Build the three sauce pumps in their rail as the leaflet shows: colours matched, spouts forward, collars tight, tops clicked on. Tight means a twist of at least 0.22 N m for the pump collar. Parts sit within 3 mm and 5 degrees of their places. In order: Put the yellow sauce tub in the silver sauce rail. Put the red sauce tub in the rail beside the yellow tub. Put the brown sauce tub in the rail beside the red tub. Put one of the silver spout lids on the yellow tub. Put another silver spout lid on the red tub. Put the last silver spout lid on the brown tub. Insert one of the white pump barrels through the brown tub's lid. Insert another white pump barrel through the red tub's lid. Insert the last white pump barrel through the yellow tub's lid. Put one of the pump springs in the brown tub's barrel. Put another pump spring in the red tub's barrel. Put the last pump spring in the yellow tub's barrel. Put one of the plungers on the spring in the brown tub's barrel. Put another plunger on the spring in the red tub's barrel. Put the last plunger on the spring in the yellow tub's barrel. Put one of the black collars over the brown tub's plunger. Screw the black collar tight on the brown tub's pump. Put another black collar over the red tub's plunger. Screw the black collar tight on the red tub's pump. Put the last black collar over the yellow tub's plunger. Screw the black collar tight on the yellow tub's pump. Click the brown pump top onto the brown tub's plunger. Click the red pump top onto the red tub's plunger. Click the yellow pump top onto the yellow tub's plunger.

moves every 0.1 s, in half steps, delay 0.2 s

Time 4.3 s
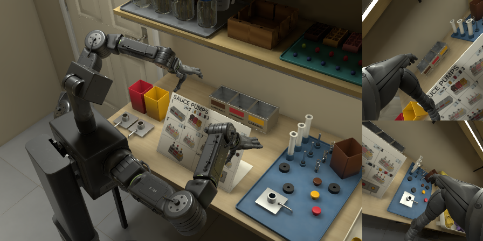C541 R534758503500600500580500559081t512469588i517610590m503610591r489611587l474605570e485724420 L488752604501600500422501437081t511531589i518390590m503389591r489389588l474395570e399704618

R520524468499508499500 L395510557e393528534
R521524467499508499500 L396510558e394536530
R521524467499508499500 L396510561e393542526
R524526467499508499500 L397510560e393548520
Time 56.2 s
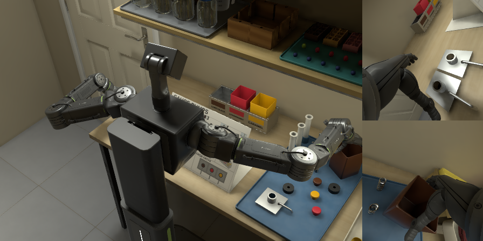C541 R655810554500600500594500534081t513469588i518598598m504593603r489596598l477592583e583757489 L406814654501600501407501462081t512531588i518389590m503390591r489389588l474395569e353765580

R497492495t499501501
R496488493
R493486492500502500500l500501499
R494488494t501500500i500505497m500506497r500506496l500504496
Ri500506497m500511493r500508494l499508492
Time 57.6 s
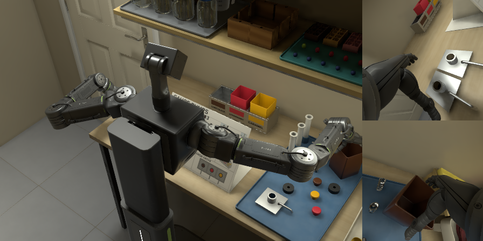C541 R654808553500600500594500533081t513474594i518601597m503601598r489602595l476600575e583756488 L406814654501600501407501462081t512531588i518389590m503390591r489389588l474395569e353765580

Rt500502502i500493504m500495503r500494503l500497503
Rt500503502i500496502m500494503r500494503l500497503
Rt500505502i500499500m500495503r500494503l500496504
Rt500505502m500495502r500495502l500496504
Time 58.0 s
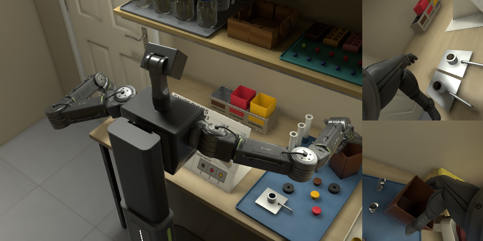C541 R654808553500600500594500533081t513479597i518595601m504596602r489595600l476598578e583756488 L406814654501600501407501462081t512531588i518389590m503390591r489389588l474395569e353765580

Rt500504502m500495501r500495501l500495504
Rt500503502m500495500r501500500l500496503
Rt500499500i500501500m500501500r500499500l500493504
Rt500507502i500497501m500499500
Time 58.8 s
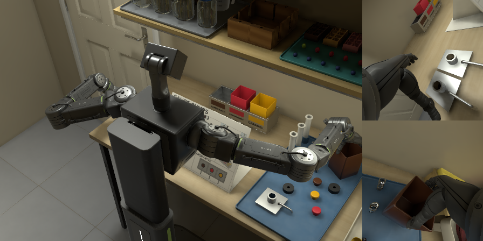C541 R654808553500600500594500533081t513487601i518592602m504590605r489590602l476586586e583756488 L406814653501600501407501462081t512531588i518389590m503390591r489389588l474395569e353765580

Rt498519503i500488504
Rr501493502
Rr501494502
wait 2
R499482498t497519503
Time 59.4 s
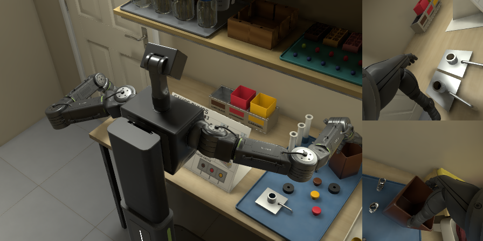C541 R654808553500600500594500533081t514488602i517592602m503590605r489590602l476585587e583756488 L406814653501600501407501462081t512531588i518389590m503390591r489389588l474395569e353765580

R498458497
R498426497
R496402498
R489394493502496499500
R479400487500492500500
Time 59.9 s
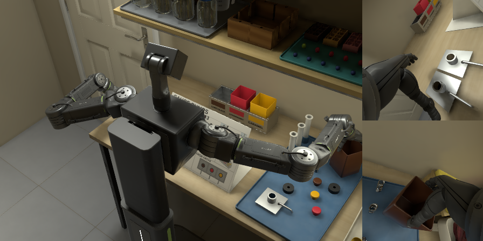C541 R654803552500600500594500533081t513488602i518592603m503590605r489590602l476585587e583755487 L406814654501600501407501462081t512531588i518389590m503390591r489389588l474395569e353765580

R457418474500486500500t496519502i501488503r501494501
R434438467500478500500
R415460457500472500500
R402478455500466500500t496518502i500487504m501487502
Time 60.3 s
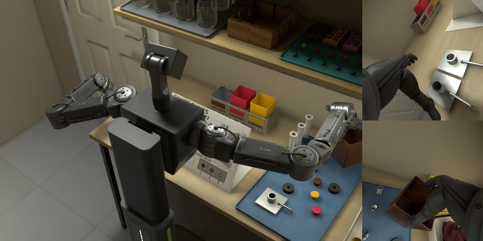C541 R651786551500600500593500537081t513489602i518592602m503590605r489590602l476585587e582751484 L406814654501600501407501462081t512531588i518389590m503390591r489389588l474395569e353765580

R395490455501464502500
R392496459499462503500
R391496460499462503500
R391498464499464503500
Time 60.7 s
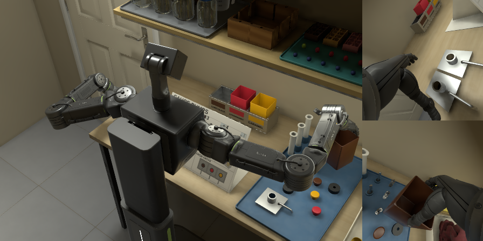C541 R637781544501600500585499552081t513489603i518593602m504591605r490591602l476585587e575746469 L406814653501600501407501462081t512531588i518389590m503390591r489389588l474395569e353765580

R396498480501470502500
R400500503501476502500t496517502i500485504r500492502e464488466
R404500531499482503500
R408502552499488503500
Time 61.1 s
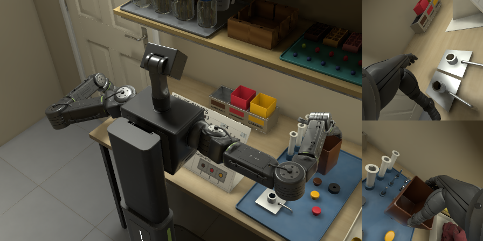C541 R619781538501600500573499569081t513489603i518593602m504592605r490592602l476585587e564740457 L406814653501600501407501462081t512531588i518389590m503390591r489389588l474395569e353765580

R409502562499492503500
R408502568501494502500
R408500565501494502500
R408498565501494502500
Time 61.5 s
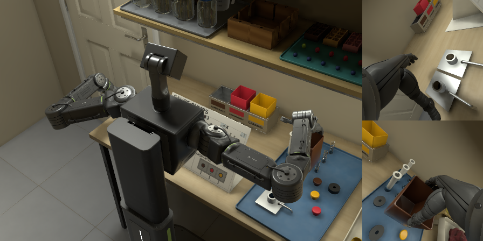C541 R603781545501600500567500574081t513489603i518593602m504591605r490591602l476585587e564740456 L406814653501600501407501462081t512531588i518389590m503390591r489389588l474395569e353765580

R409500567501494502500t496516502i499486504
R410500571501494502500
R414500576501494502500
R424500579e561530596
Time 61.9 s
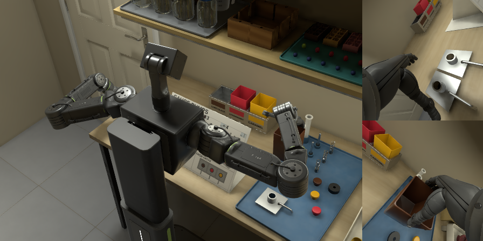C541 R588781556501600500564500577081t513489603i518593602m504591605r490591602l476585587e570743463 L406814653501600501407501462081t512531588i518389590m503390591r489389588l474395569e353765580

R438504585e557528610
R452506593e554506619
R458510599e545486624 Le500502500
R465508602e533470624 Le500502500
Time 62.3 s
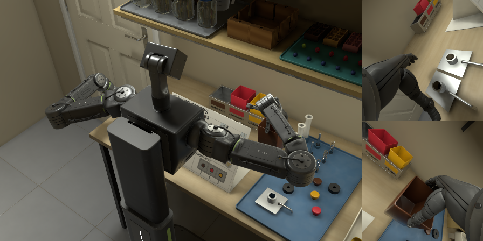C541 R575782569500600500563500578081t513489603i518593602m504591605r489591602l476585587e580748478 L406814653501600501407501462081t512531588i518389590m503390591r489389588l474395569e353764580

R467508594e522470617
R471508584502498499500t496515502r501491502e512470604
R474506566e505468580
R480502549e502470559
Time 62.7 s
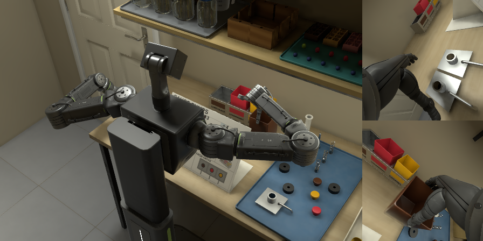C541 R568784586500600500562501578081t512489603i518593602m504591605r489591602l476585587e586745499 L406814654501600501407501462081t512531588i518389590m503390591r489389588l474395569e353765580

R488500528e500480535
hold
hold
hold
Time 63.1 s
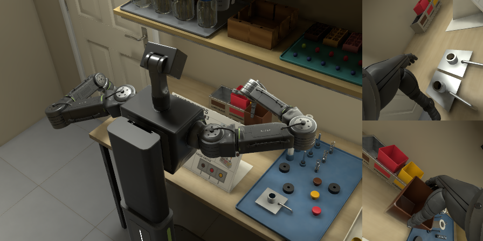C541 R565785596500600500562500579081t512488603i518592602m504591605r490591602l476585587e587741511 L406814654501600500407501462081t512531588i518389590m503390591r489389588l474395569e353764580

hold
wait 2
R502500496t497515502m500487501
hold
hold
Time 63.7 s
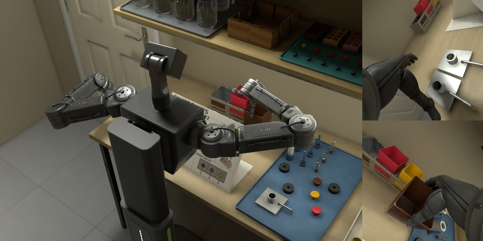C541 R565785597500600500562500579081t512488603i518592602m504591605r490591602l476585587e587740511 L406814654501600500407501462081t512531588i518389590m503390591r489389588l474395569e353764580

R500498496
hold
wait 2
R501502497 L499502498
R501516497e499516503 L499516498e499518503
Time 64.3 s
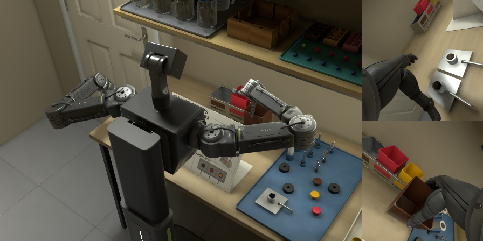C541 R565785597500600500562500579081t513488603i518592602m503591605r490591602l476585587e587740511 L406814654501600500407501462081t512531588i518389590m503390591r489389588l474395569e353764580

R501534497e499534503 L501534497e499536503
R499544498e499548503 L501546497e501550502
R499542498e499546503 L501542497e501548502
R499528498e501532502 L499530498e501534502
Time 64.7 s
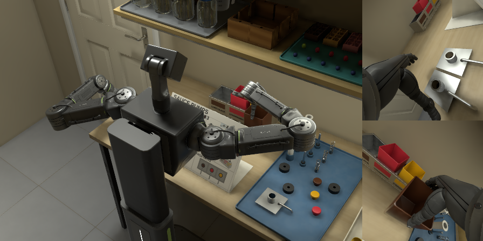C541 R565789597500600500562500579081t513488603i518592602m503591605r490591602l476585587e587743511 L406818654501600500407501462081t512531588i518389590m503390591r489389588l474395569e353767580

Le501518502
Rt498515502i500486504r500491503
hold
hold
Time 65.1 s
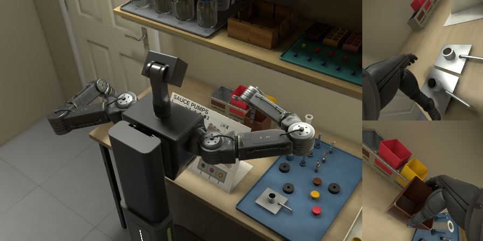C541 R565793597500600500562500579081t513488603i518592602m503591605r490591602l476585587e587749511 L406822654501600500407501463081t512531588i518389590m503390591r489389588l474395569e353773580

R487498510e497488523
R470498524e496472544
R448494546499500503500t496515502r501490502e488450574
R431492561e478432596
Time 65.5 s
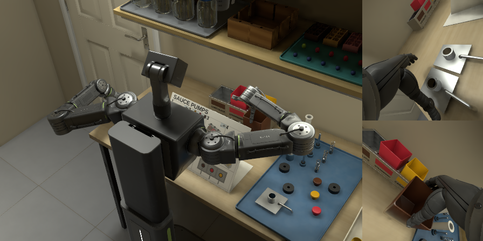C541 R564794598500600500562500579081t514488603i518592602m503591605r489590602l476585587e587749511 L406823654501600501407501462081t512531588i518389590m503390591r489389588l474395569e353773580

R421492572e464418609
R419492575501498502500e452412612
R419494575501498502500e439410610
R422494576e430416606
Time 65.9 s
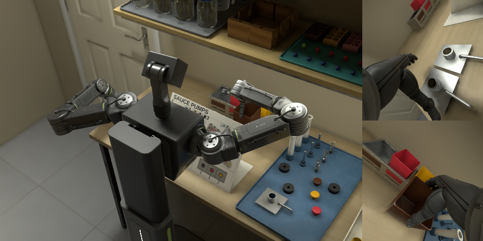C541 R553793608499600500562501579081t514488603i518592602m503591605r489590602l476585587e584739526 L406823654501600501407501462081t512531588i518389590m503390591r489389588l474395569e353774580

R423488575501500502500e428438598
R424480572e433462588 L501498497
R425470574e437480579
R425464574e430474574
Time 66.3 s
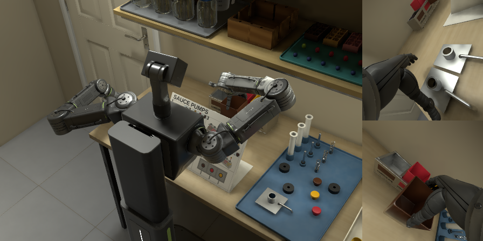C541 R540792622498600499561502579081t514488603i518592602m503591605r489590602l476585587e573725544 L406823654501600500407501462081t512531588i518389590m503390591r489389588l474395569e353773580

R425460574e420468570
R425458574e420472565
R432458574t495515502m501487502e424486561
R445462576e433502556
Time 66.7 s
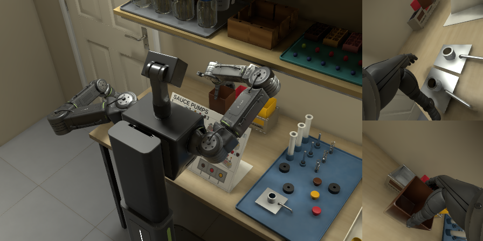C541 R527786635497600499561502579081t514488603i518592602m503591605r489590602l476585587e561720558 L406823654501600500407501462081t512531588i518389590m503390591r489389588l474395569e353773580

R481472578e451516547
R516482583e468526540
R500498500500500500500
hold
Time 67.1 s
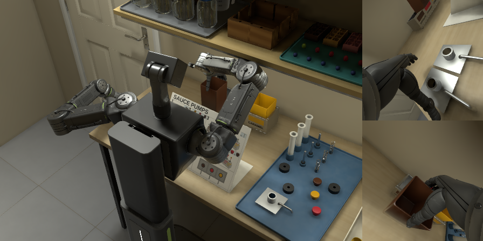C541 R520782644497600499561502579081t513488603i518592603m504590606r490590602l476585587e551719566 L406823654501600501407501462081t512531588i518389590m503390591r489389588l474395569e353773580

hold
hold
hold
hold
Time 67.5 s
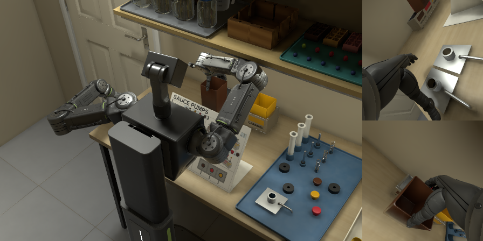C541 R520782644497600499561503579081t513488603i518592603m504590606r490590602l476585587e551719566 L406822653501600501407501462081t512531588i518389590m503390591r489389588l474395569e353773580

Re514524504
Re525544506
Re530556508
R502498496
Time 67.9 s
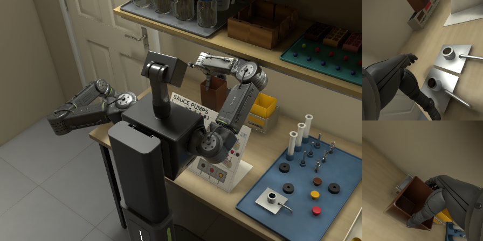C541 R519782644497600499561503579081t513488603i518592603m504590606r490590602l476585587e551720566 L406823654501600500407501462081t512531588i518389590m503390591r489389588l474395569e353773580

hold
R500498496
hold
hold
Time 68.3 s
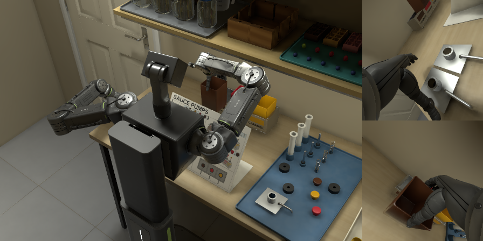C541 R520782644497600499561503579081t513488603i518592603m504590606r490590602l476585587e555727567 L406823654501600501407501462081t512531588i518389590m503390591r489389588l474395569e353774580

hold
hold
R502496499
R506494515
R516490539
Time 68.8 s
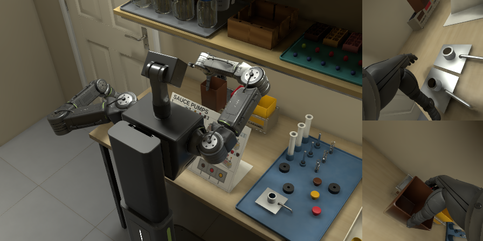C541 R520782644497600499561503579081t513488603i518592603m504590606r490590602l476585587e555727567 L406823654501600500407501462081t512531588i518389590m503390591r489389588l474395569e353774580

R529488566501498502500
R543486586
R555488593
R559490586
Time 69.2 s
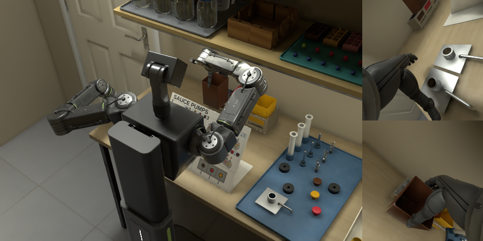C541 R523781652497600498561503579081t513488603i518592603m504590606r490590602l476585587e553729570 L406823654501600501407501462081t512531588i518389590m503390591r489389588l474395569e353774580

R558496568
R546498547t494516502i501486504m501488501r501490502
R530498524
R515498510
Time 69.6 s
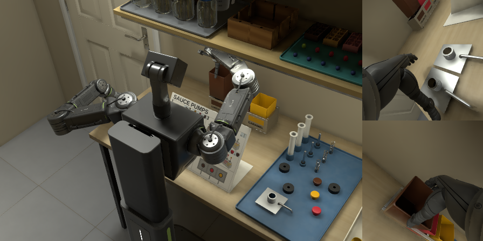C541 R532780666496600498561504579081t513488603i518592603m504590606r490590602l476585587e547734576 L406823654501600500407501462081t512531588i518389590m503390591r489389588l474395569e353774579

hold
hold
hold
R500502496t497516502i499487503
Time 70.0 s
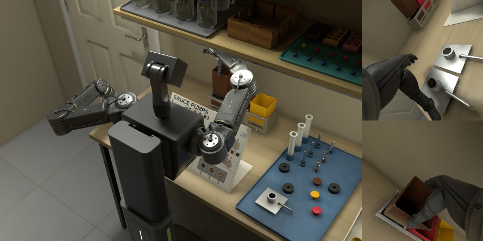C541 R535780669496600499561503580081t512488602i519592603m504591606r490590602l476585587e545736577 L406823654501600500407501462081t512531588i518389590m503390591r489389588l474395569e353774579

R500506496503502501500
R500510496
R500510496503502501500
R502512496503502501500
R502516496
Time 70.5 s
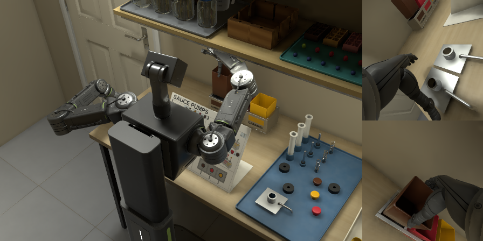C541 R535781669496600500561502579081t512488602i518591603m504591606r490590602l476585587e546737577 L406823654501600500407501462081t512531588i518389590m503390591r489389588l474395569e353774579

R500526496
R500534496t498516502r500489502e506532506
R498538497e506542506
R501540497
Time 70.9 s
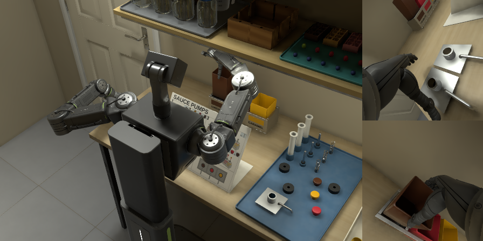C541 R535784669496600501562502579081t512488602i518591602m504591606r490590602l476585587e547738577 L406823654501600500407501462081t512531588i518389590m503390591r489389588l474395569e353774579

R501542497
R500542496
R500542496
R498542497
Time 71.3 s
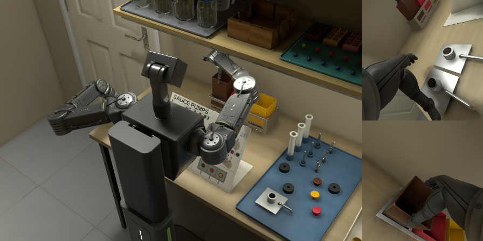C541 R535791669496600501562502579081t514488603i518591602m504590606r490590602l476585587e548744578 L406823654501600501407501462081t512531588i518389590m503390591r489389588l474395569e353774579

R498538497e499534505
R498534497e499536505
R501526497
R501520497
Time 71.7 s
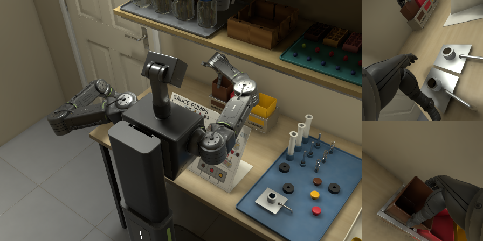C541 R535799669496600501562502579081t514488603i518591602m504590606r490590602l476585587e549749578 L406823654501600500407501462081t512531588i518389590m503390591r489389588l474395569e353774579

R501512497
hold
hold
hold
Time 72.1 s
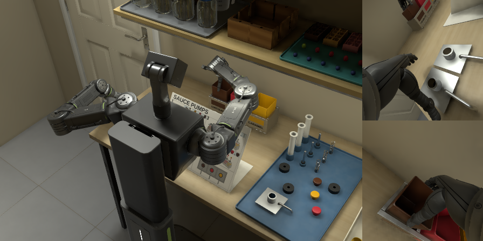C541 R535803669496600501562502579081t514488603i518591602m504590606r490590602l476585587e549753578 L406823654501600500407501462081t512531588i518389590m503390591r489389588l474395569e353774579

hold
R501500497
R500502496
R500504496
R500504496
R501506497
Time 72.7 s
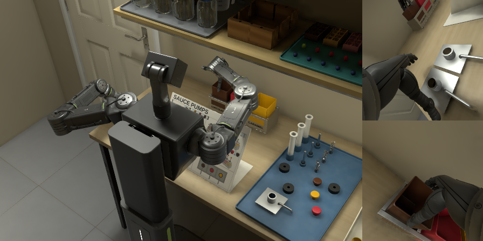C541 R535803669496600501562502579081t514488603i518591602m504590606r490590602l476585587e549753578 L406823654501600500407501462081t512531588i518389590m503390591r489389588l474395569e353774579

R501506497
R501506497
R501506497
R501506497
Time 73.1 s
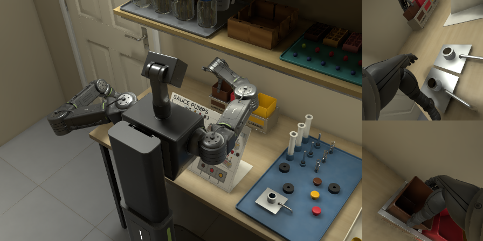C541 R535805669496600501562502579081t514488603i518591602m504590606r490590602l476585587e549754578 L406823654501600500407501462081t512531588i518389590m503390591r489389588l474395569e353774579

R501498497t496516502i500486504m500487501r501490502l500501500
hold
hold
hold
